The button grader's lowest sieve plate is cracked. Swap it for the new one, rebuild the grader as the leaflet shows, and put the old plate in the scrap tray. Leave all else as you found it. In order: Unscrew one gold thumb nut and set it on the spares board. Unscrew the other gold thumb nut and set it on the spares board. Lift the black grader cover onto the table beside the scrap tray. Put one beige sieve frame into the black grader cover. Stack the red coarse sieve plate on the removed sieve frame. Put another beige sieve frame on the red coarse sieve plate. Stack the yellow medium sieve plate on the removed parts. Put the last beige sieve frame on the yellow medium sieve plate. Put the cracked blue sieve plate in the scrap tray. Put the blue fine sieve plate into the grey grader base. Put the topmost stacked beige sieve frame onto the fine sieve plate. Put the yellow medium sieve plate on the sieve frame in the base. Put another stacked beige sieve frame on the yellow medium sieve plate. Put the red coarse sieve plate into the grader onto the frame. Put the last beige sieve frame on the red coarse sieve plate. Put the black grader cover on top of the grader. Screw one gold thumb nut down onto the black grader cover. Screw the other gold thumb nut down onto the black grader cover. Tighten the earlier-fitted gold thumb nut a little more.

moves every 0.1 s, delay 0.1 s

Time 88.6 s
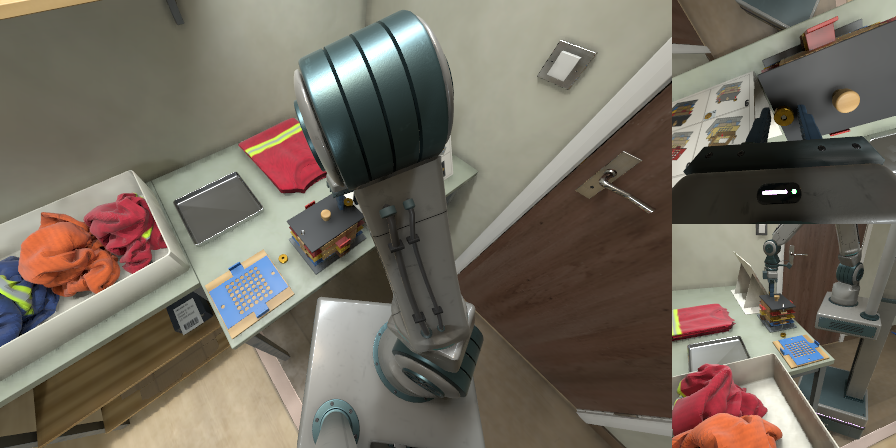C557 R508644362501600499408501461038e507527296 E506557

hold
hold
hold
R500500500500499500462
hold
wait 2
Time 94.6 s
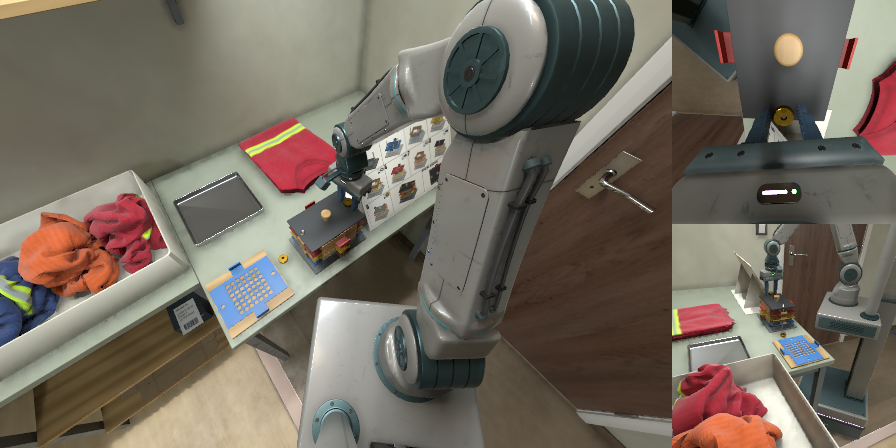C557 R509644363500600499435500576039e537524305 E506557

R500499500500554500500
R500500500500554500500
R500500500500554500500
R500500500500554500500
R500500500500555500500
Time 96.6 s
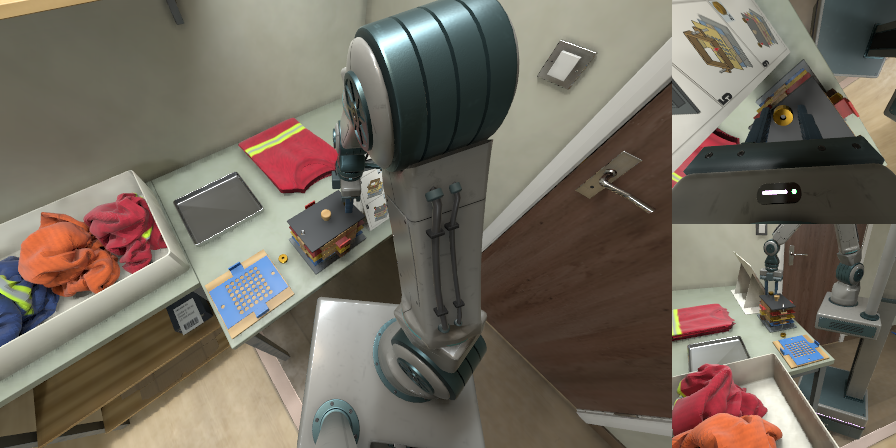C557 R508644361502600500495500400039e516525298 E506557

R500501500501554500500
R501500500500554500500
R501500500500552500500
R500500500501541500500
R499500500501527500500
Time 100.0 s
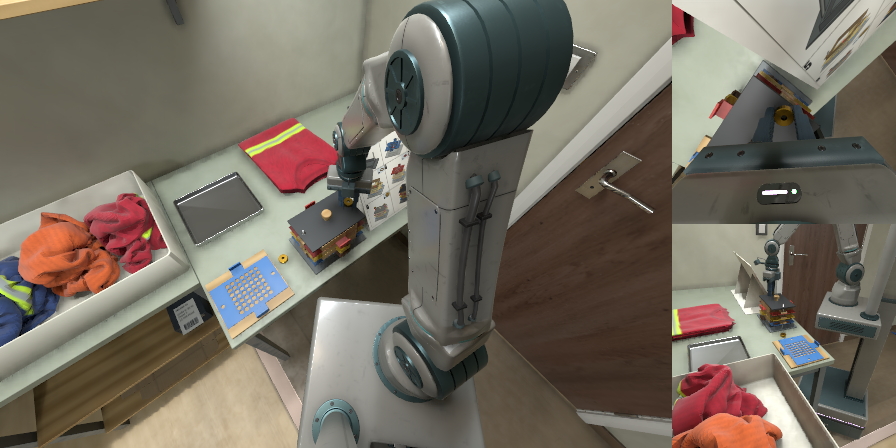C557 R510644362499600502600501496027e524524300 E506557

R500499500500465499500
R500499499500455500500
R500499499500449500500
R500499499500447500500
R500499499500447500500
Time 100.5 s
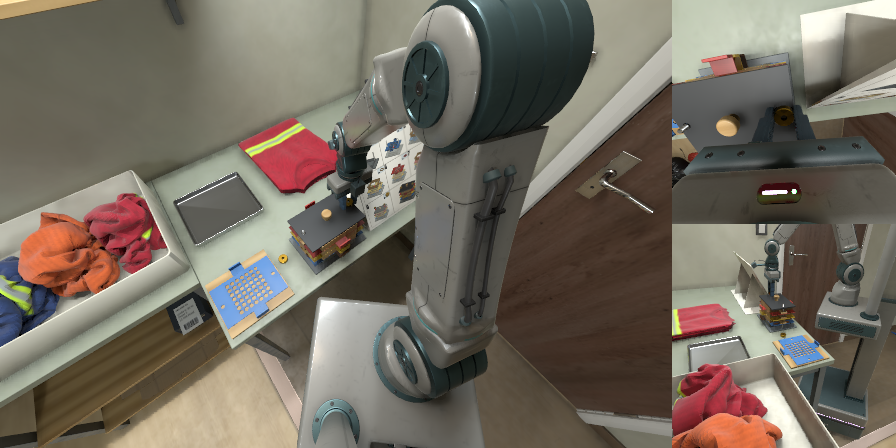C557 R510644362499600501577500563027e528524302 E506557

R500499499500447500500
R500499499500447500500
R500499499500447500500
R500499500500448500500
R501499500500448499500
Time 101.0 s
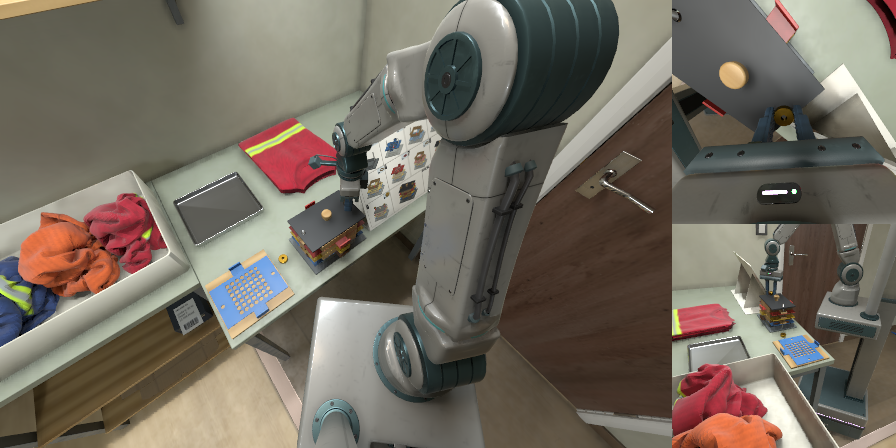C557 R509644363499600499493500600027e533524303 E506557

R500499500500447500500
R500499500500447500500
R500499500500447500500e506500502
R500499499500449500500
R500499499500460500500
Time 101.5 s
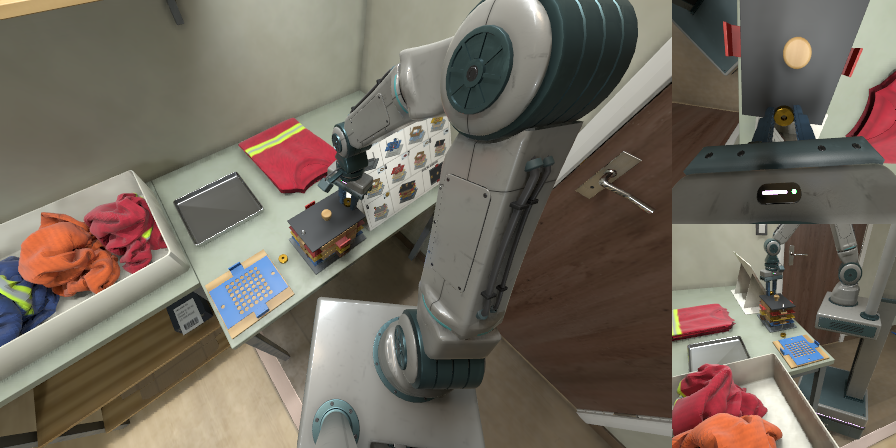C557 R508644363500600499415501553027e537524305 E506557

R500499500500473500500
R500499500500487500500
hold
R500499500500499500500
hold
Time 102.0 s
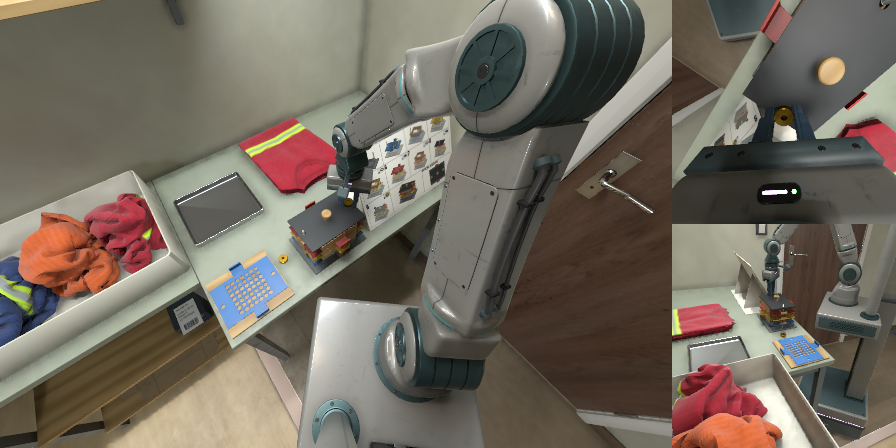C557 R508644362500600499401501513027e539524306 E506557

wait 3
R499499499
R499498499
hold
hold
R499498499500500500514
R499498499500500500511
hold
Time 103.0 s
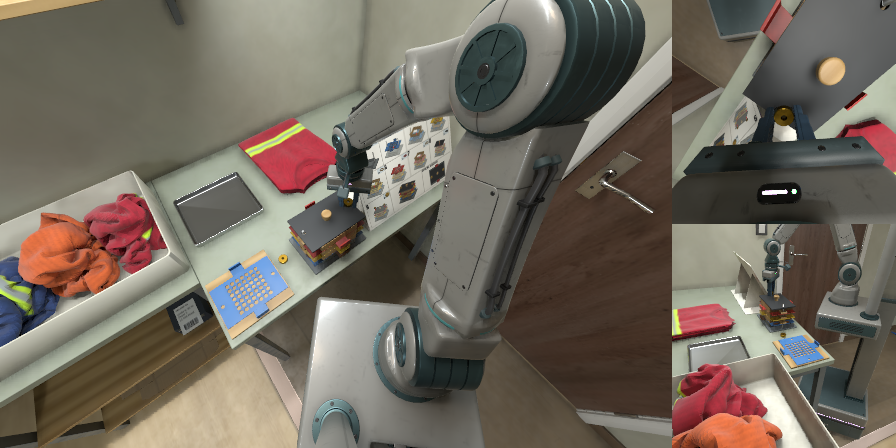C557 R508644362501600499401501512027e539524306 E506557

hold
hold
hold
R501500500
hold
R501500500500505500500
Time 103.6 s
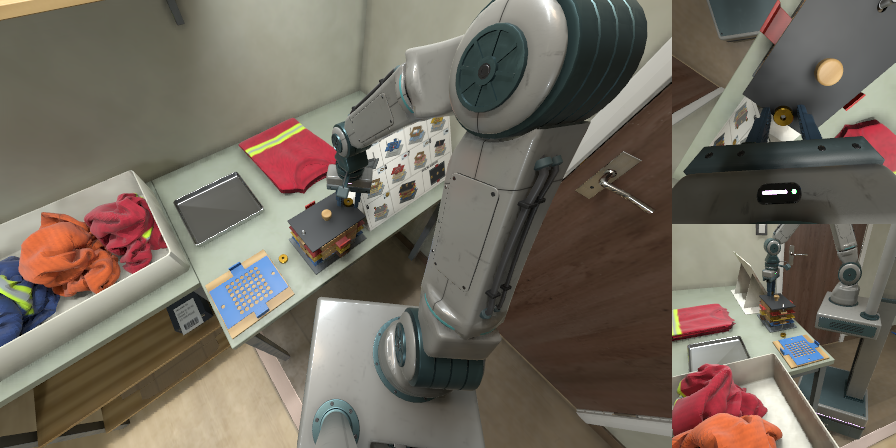C557 R508644362501600499401501512038e539524305 E506557

R500500500500513500500
R500500500500526500500
R501500500500540500500
R500500500500550500500
R500500500500554500500
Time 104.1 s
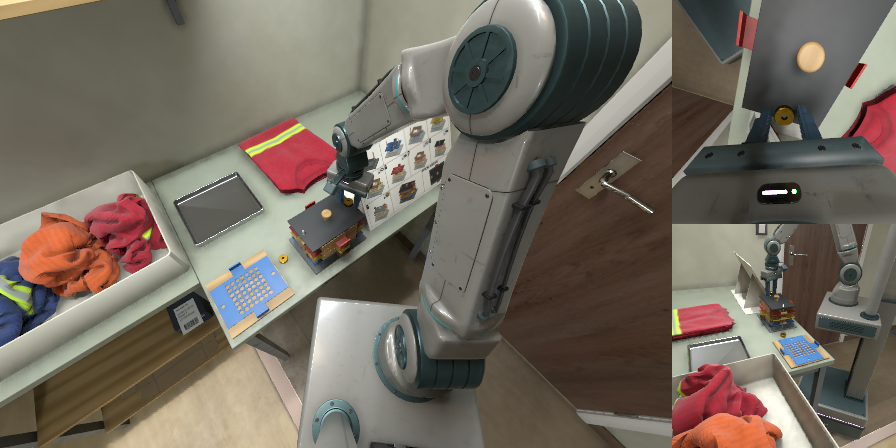C557 R509644363500600499411501546038e538524305 E506557

R500500500500554500500
R500500500500554500500
R499500499500554500500
R499500499500554500500
R500500499500554500500
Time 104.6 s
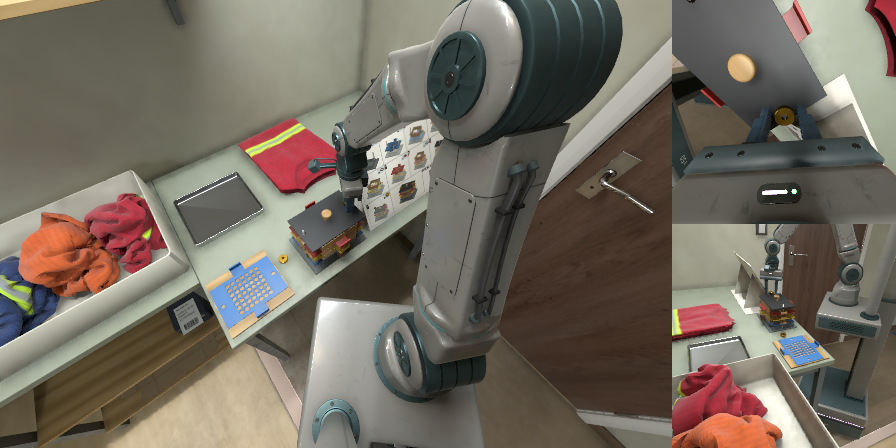C557 R509644363499600499487500599038e533524303 E506557

R501500500500554500500
R500500500500555500500
R500500501500555500500
R500500501500554500500
R501500500500554500500
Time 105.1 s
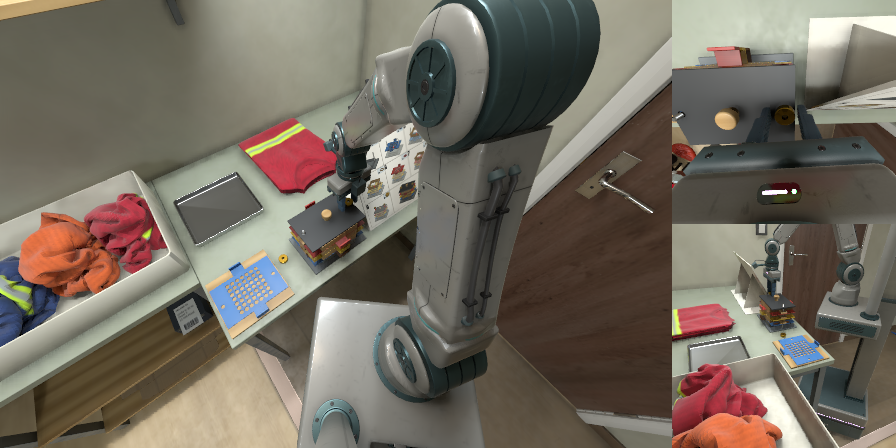C557 R510644362499600501581500558038e528524302 E506557

R501500499500554500500
R500500499500554500500
R500500500500554500500
R500499501500554500500e488501495
R500499501501554500500
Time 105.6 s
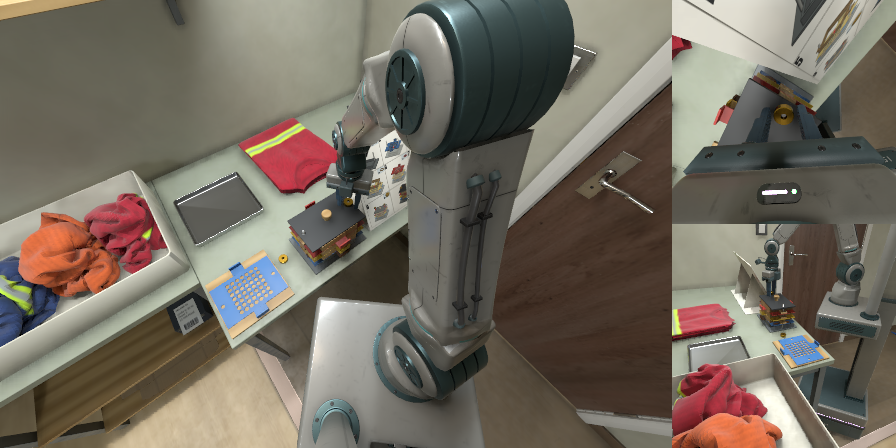C557 R509644361500600501594500466038e524524300 E506557

R500500500501554500500
R500500500500554500500
R500500500500554500500
R499500500500555500500
R500500499500555500500
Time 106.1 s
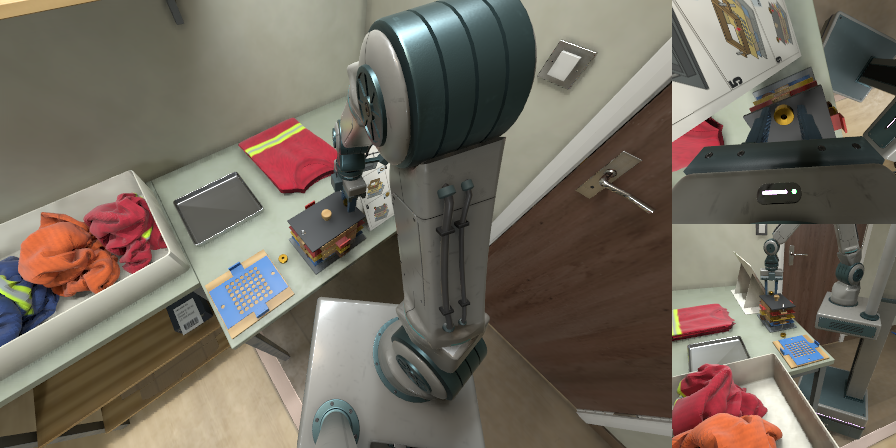C557 R509644361501600501534501406038e518524298 E506557

R501500500501554500500
R500500500501554500500
R500500499500554500500
R500500500500554501500
R500500500500547500500
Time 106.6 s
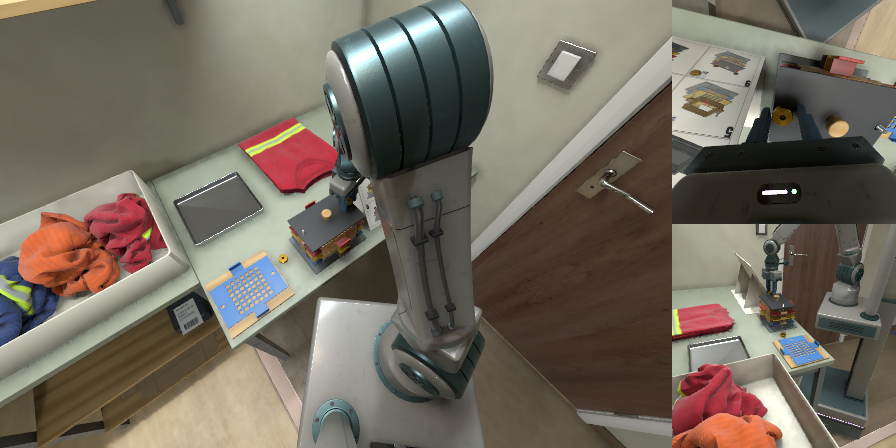C557 R508644361502600500441501419038e512525297 E506557

R500500500500534500500e486504497
R500500500500520500500
hold
hold
hold
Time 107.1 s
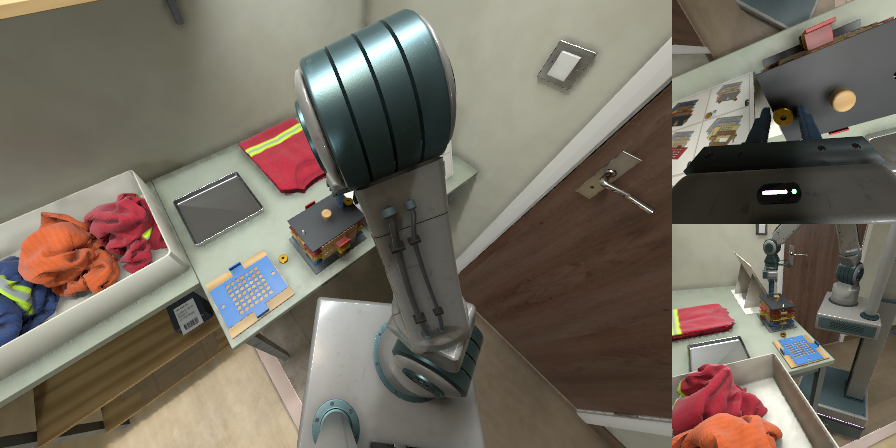C557 R508644362501600499408501461038e507527295 E506557

hold
hold
hold
R500501500
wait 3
R500500500500500500462
hold
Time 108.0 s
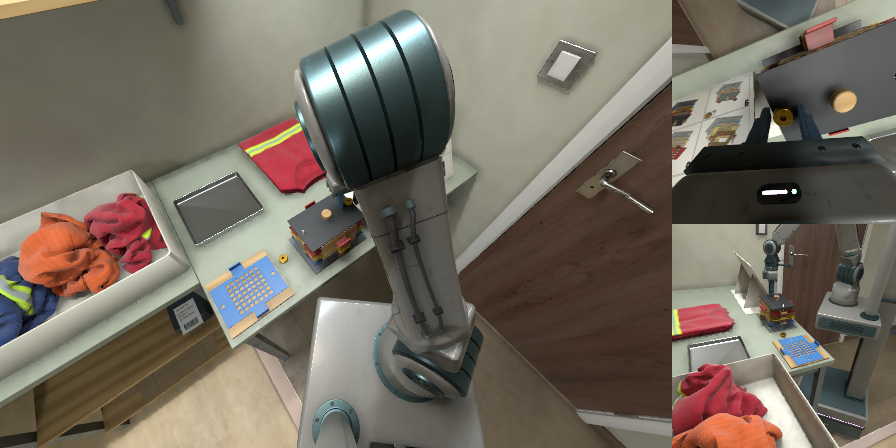C557 R508644362501600499408501460038e507527295 E506557

hold
hold
hold
hold
R500500499500492500500
R500500500500482500500
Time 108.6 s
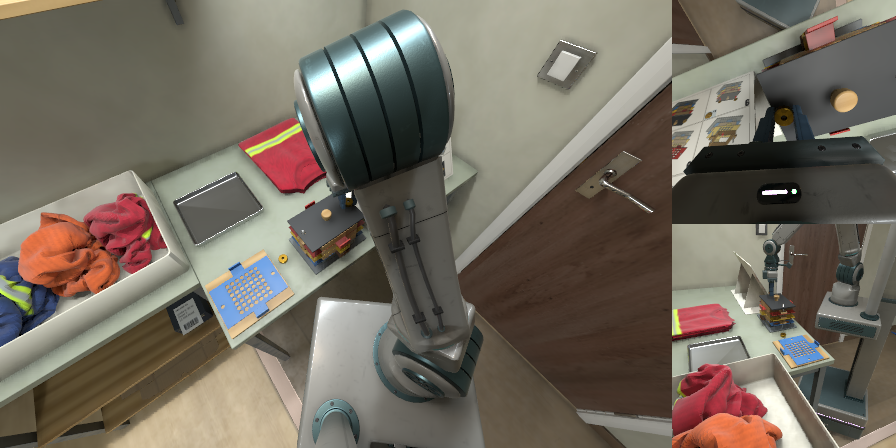C557 R508644362501600499409501460025e507527295 E506557

R500500499500467500500
R500500499500455500500
R500500499500448500500
R500500499500447500500
R500500499500447500500
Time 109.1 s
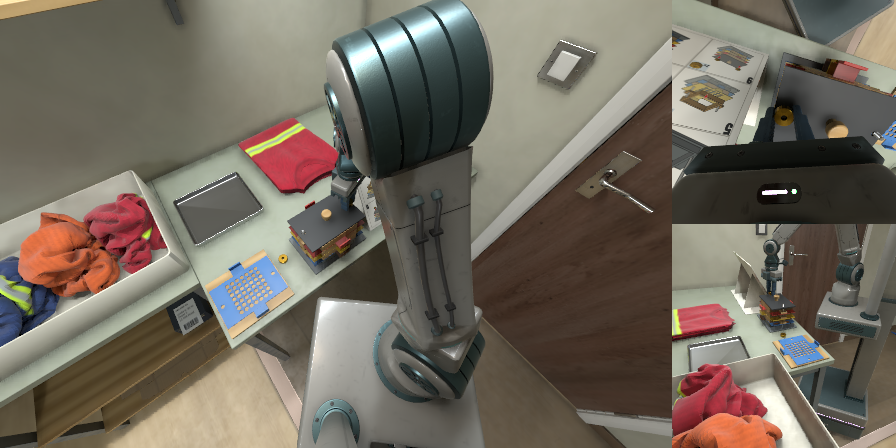C557 R508644361501600500456501410025e512526297 E506557

R500500499500447500500
R499500499500446500500
R499500499500446499500
R499500499500447499500
R499500499500447500500
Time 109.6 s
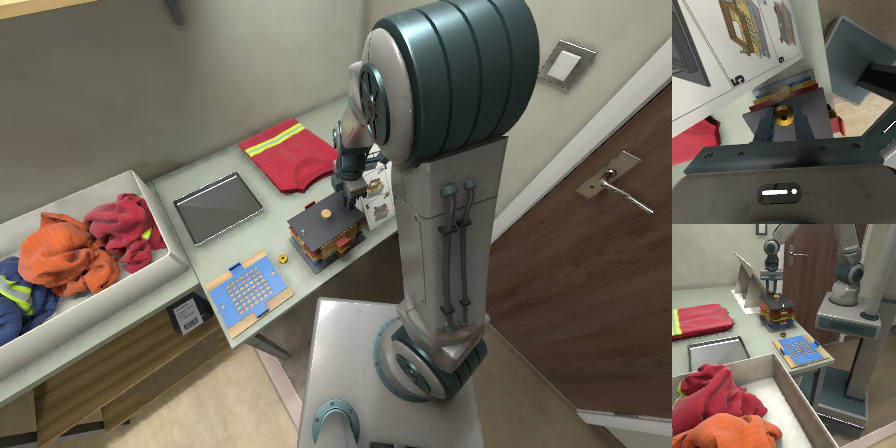C557 R509644361501600502539501408025e519524298 E506557

R499500499499447500500
R499500499499446500500
R499500499499446500500
R499500499500449499500
R499500499500460499500
